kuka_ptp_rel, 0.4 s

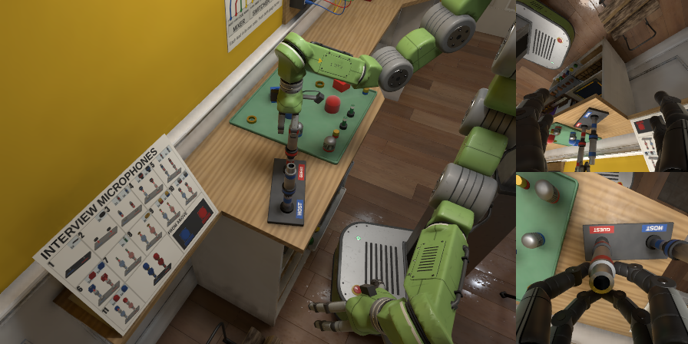R joints -27 16 24 75 113 156 46, 504 21 203, 0 0 -100, -8 100 0, 23, tips 19 -19 146, 18 20 146, -18 4 146, -18 -6 146. L joints 69 -7 58 50 134 162 -101, 304 503 181, 26 -43 -87, 85 52 0, 126, tips 18 74 147, 18 -74 147, -18 -74 147, -18 74 147. Torso joints 835. Base. Camera 435 830 946, 12 -64 -76, -98 -20 0

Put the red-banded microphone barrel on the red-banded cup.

R: PTP_REL {A1 0.02, A2 0.35, A3 -1.38, A4 0.49, A5 1.34, A6 -1.53, A7 1.32}
R: GRIP(8.3)
